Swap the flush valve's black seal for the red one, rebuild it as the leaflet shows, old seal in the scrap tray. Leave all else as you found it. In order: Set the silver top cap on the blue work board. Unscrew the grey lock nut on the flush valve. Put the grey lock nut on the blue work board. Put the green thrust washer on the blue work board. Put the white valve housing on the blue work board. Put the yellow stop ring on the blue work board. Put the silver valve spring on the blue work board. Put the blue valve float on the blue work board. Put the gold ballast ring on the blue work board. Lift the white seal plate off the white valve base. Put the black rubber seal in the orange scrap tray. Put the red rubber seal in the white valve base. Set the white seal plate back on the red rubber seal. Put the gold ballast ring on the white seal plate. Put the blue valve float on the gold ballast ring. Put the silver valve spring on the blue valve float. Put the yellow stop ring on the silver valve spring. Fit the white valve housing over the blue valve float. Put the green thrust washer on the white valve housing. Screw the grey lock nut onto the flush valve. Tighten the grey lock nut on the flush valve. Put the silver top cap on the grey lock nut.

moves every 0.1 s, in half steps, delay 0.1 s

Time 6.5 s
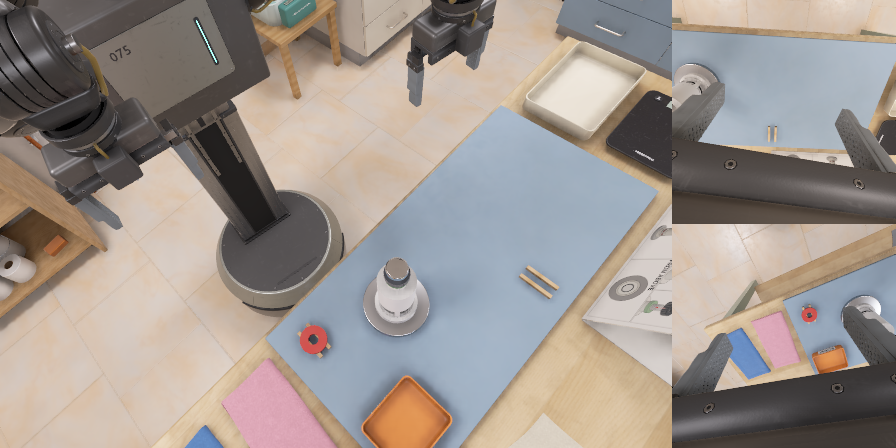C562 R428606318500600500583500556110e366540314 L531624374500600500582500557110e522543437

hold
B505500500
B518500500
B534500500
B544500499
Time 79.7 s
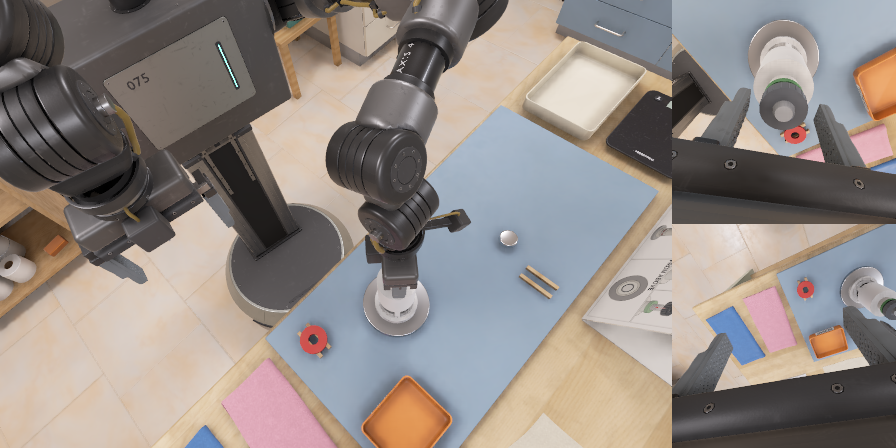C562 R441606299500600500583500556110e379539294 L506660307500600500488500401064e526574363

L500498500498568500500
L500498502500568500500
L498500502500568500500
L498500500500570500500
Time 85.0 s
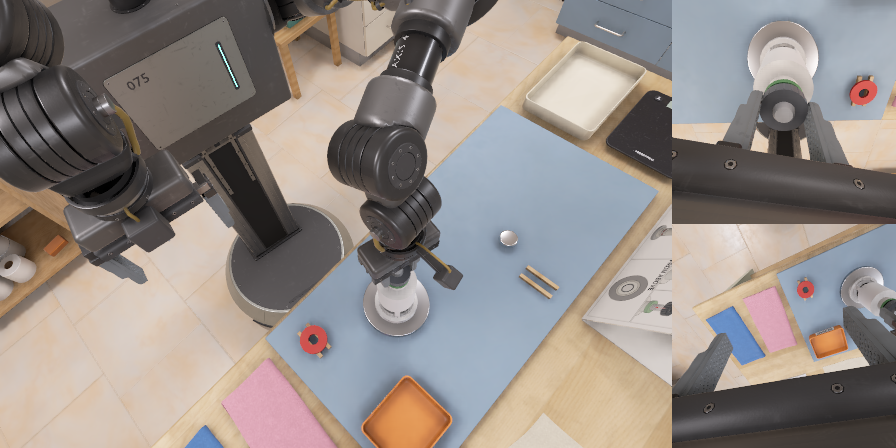C562 R441606299500600500583500556110e379539294 L507659307500600499422499438042e525572364

R500498500 L500500502500412500500
L500498502500410500500
L500498502500412500500
L500498502500412500500
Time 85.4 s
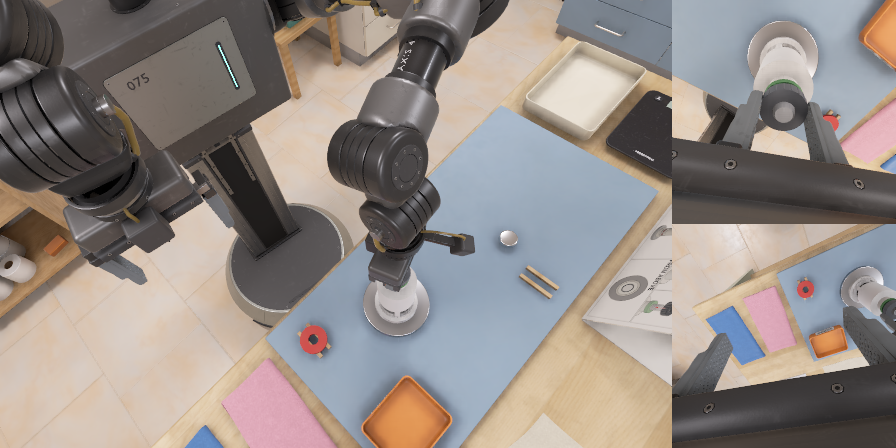C562 R441606299500600500583500556110e379539294 L507659307500600499470499405042e527575363

L500498500500412500500
L500498500500410500500
L500498500500410500500
L500498500500410500500
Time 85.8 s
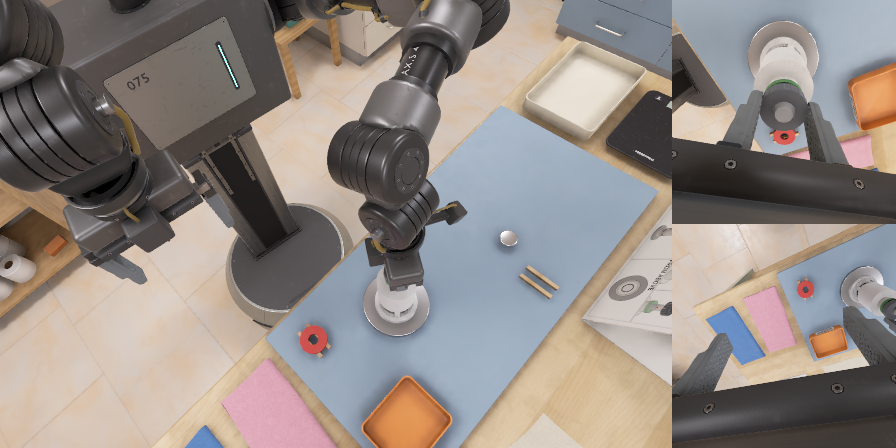C562 R441606299500600500583500556110e379539294 L507659307501600500529499404042e528579362

L500498500500412500500
L500498500500412500500
L500498500500412500500
L500498500500410500500
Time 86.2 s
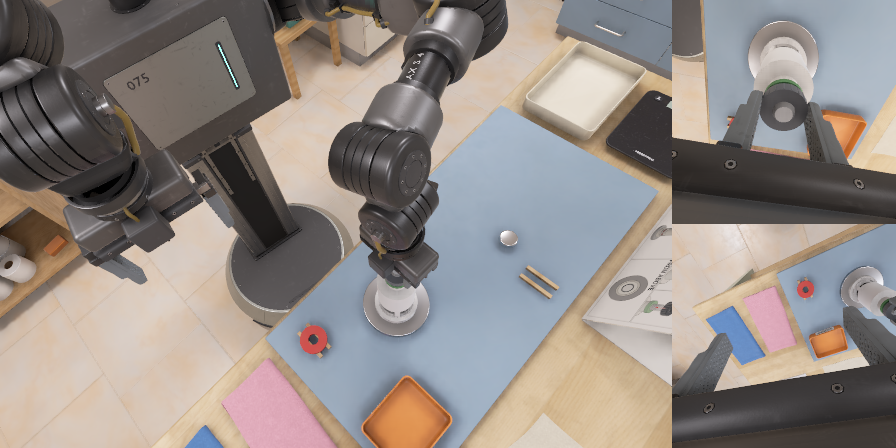C562 R441606299500600500583500556110e379539294 L507659307501600500578500437042e529582362

L500498500500410500500
L500498500500410500500
L498500500500412500500
L498500500500412500500
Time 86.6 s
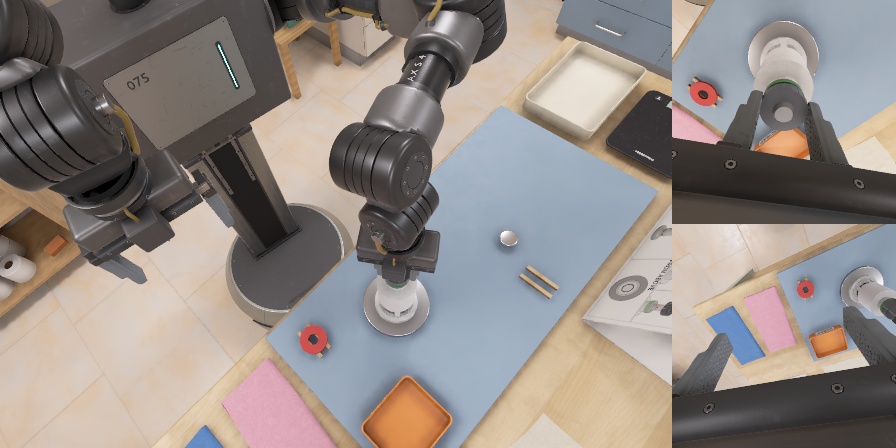C562 R441606299500600500583500556110e379539294 L507659307500600501600500492042e529583362

L498500500500412500500
L498500500500422500500
L500500500500452500500
hold
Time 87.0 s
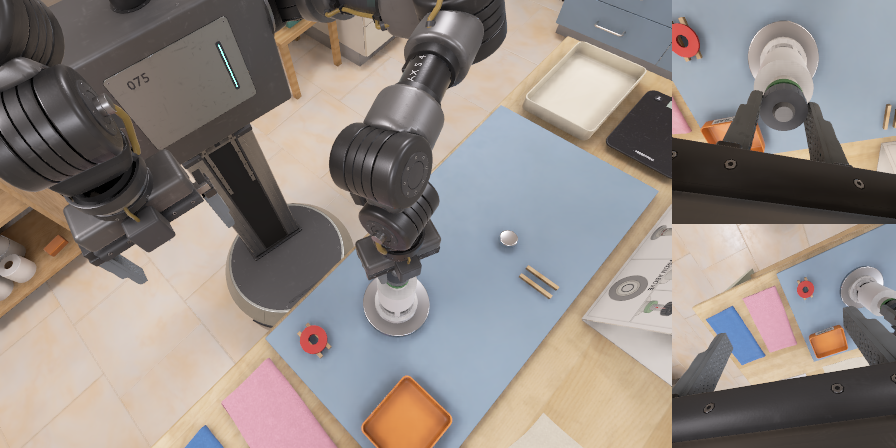C562 R441606299500600500583500556110e379539294 L507659307500600501591500540042e529583361

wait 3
L500498500
hold
Le496490502
L500496500
L500500500
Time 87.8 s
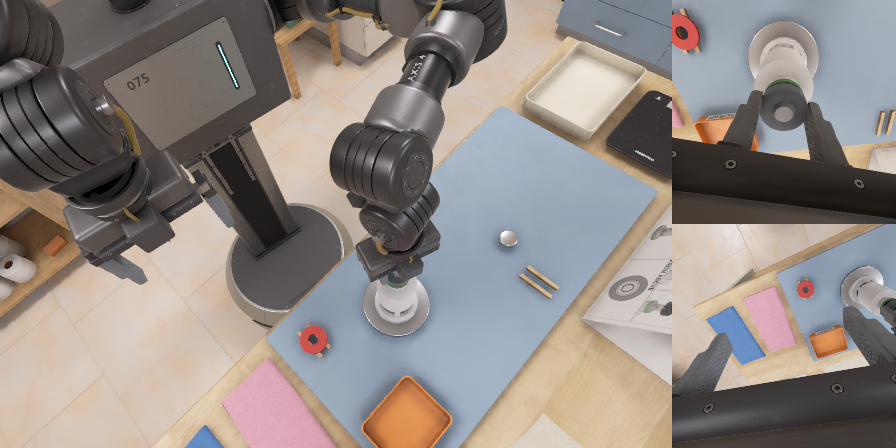C562 R441606299500600500583500556110e379539295 L507659307500600501591500541042e529582362

hold
hold
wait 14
L500500500500500500522
hold
